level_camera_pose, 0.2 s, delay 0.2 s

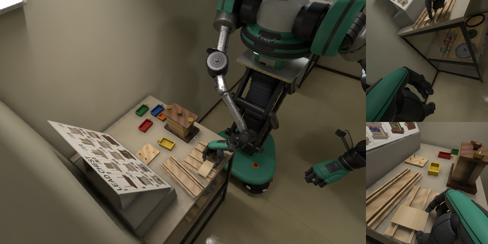R 46 845 437, -31 87 -39, -78 0 62, 25, tips 15 19 124, 15 74 125, 7 45 63, -10 42 57, -22 41 51. L 457 828 336, 0 100 0, 98 0 18, 13, tips 15 -33 124, 24 -61 125, 7 -61 125, -10 -40 66, -21 -39 60. Base. Camera 1672, -7 78 63, 100 9 0
R512711359469587461422500562025t500500500i500500500m500500500r500500500l500500500 L614707334500600500598500518013t500500500i500500500m500500500r500500500l500500500 B500500500

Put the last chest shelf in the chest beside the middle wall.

R513705364468586460422500562010t500511498i501488498m500500499r499501499l500501500 Li501499500
